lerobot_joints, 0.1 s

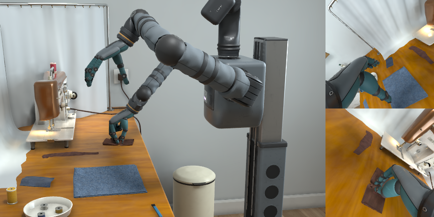R joints -32 106 -3 118 35 -34 83, 399 -355 16, 0 0 -100, 98 -19 0, 0, tips 15 37 125, 23 51 126, 8 51 125, -10 40 61, -20 39 54. L joints 117 19 -80 95 81 -97 74, 450 -1 322, 0 0 -100, -100 0 0, 96, tips 15 12 123, 21 -106 124, 4 -106 125, -13 -107 122, -28 -104 102. Torso joints 631. Camera 500 1366 545, -16 -96 -22, -99 16 0
{"right_j1.pos": -32.1, "right_j2.pos": 105.6, "right_j3.pos": -3.4, "right_j4.pos": 118.3, "right_j5.pos": 34.7, "right_j6.pos": -33.9, "right_j7.pos": 83.2, "right_grip.pos": 0, "right_thumb_x.pos": 15.0, "right_thumb_y.pos": 37.0, "right_thumb_z.pos": 125.2, "right_index_x.pos": 23.2, "right_index_y.pos": 50.8, "right_index_z.pos": 125.7, "right_middle_x.pos": 7.6, "right_middle_y.pos": 51.3, "right_middle_z.pos": 125.3, "right_ring_x.pos": -9.5, "right_ring_y.pos": 40.1, "right_ring_z.pos": 60.7, "right_little_x.pos": -20.4, "right_little_y.pos": 38.9, "right_little_z.pos": 54.3, "left_j1.pos": 117.1, "left_j2.pos": 18.9, "left_j3.pos": -80.3, "left_j4.pos": 94.8, "left_j5.pos": 81.2, "left_j6.pos": -97.2, "left_j7.pos": 74.5, "left_grip.pos": 100, "left_thumb_x.pos": 15.1, "left_thumb_y.pos": 12.0, "left_thumb_z.pos": 123.1, "left_index_x.pos": 21.1, "left_index_y.pos": -105.7, "left_index_z.pos": 124.2, "left_middle_x.pos": 4.0, "left_middle_y.pos": -106.2, "left_middle_z.pos": 125.3, "left_ring_x.pos": -12.5, "left_ring_y.pos": -106.9, "left_ring_z.pos": 121.5, "left_little_x.pos": -28.1, "left_little_y.pos": -104.4, "left_little_z.pos": 102.2, "t1.pos": 630.8}

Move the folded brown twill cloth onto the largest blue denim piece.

{"right_j1.pos": -31.6, "right_j2.pos": 106.0, "right_j3.pos": -3.8, "right_j4.pos": 118.3, "right_j5.pos": 35.3, "right_j6.pos": -33.7, "right_j7.pos": 83.0, "right_grip.pos": 0, "right_thumb_x.pos": 17.6, "right_thumb_y.pos": 62.0, "right_thumb_z.pos": 115.4, "right_index_x.pos": 20.5, "right_index_y.pos": 38.6, "right_index_z.pos": 120.7, "right_middle_x.pos": 5.4, "right_middle_y.pos": 40.7, "right_middle_z.pos": 119.7, "right_ring_x.pos": -9.5, "right_ring_y.pos": 40.1, "right_ring_z.pos": 58.2, "right_little_x.pos": -20.5, "right_little_y.pos": 39.0, "right_little_z.pos": 52.7, "left_j1.pos": 117.1, "left_j2.pos": 19.0, "left_j3.pos": -80.3, "left_j4.pos": 94.7, "left_j5.pos": 81.2, "left_j6.pos": -97.2, "left_j7.pos": 74.4, "left_grip.pos": 100, "left_thumb_x.pos": 15.1, "left_thumb_y.pos": 12.0, "left_thumb_z.pos": 123.1, "left_index_x.pos": 21.1, "left_index_y.pos": -105.7, "left_index_z.pos": 124.2, "left_middle_x.pos": 4.0, "left_middle_y.pos": -106.2, "left_middle_z.pos": 125.3, "left_ring_x.pos": -12.5, "left_ring_y.pos": -106.9, "left_ring_z.pos": 121.5, "left_little_x.pos": -28.1, "left_little_y.pos": -104.4, "left_little_z.pos": 102.2, "t1.pos": 630.6}
